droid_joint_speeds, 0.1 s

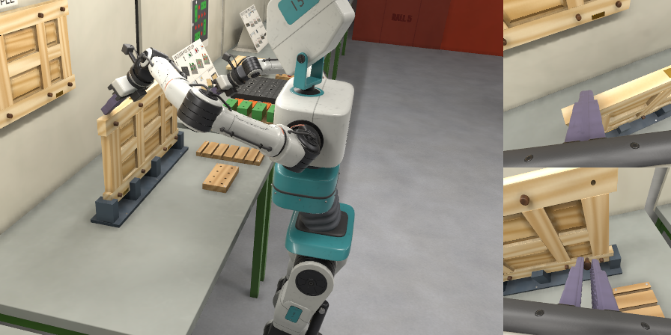R joints 97 81 -86 134 56 -69 -100, 508 -320 253, 77 -1 -64, -23 -94 -26, 13. L joints 125 37 -107 91 88 -58 -137, 644 144 367, 69 -19 -70, -27 -96 0, 0. Torso joints 397. Base. Camera -90 1496 939, 18 -88 -45, -97 -23 6

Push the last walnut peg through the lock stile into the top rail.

[-0.28, 0.30, -0.11, 0.15, -1.34, 0.67, 0.08, 1.00, 0.00, 0.00, 0.00, 0.00, 0.00, 0.00, 0.00, 1.00, 0.000, 0.000, 0.000, 0.00]
